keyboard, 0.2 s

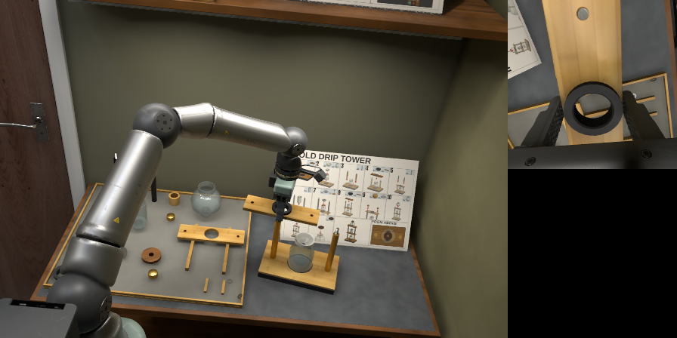R 154 890 1047, 0 100 0, -24 0 -97, 59. Base. Camera 1910, 5 59 81, 100 -8 0

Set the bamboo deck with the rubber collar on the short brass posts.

> d39 f2 x10
